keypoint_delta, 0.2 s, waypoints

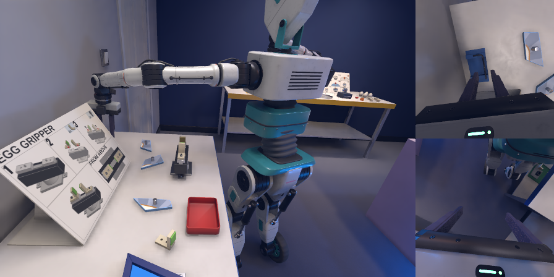R 372 209 1243, 0 100 0, -91 0 -42, 128. L -446 443 879, -4 100 0, 100 4 8, 36. Base. Camera 517, 3 43 90, 100 -8 0

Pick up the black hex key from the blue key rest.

R500500500 L498514501503499501503501501
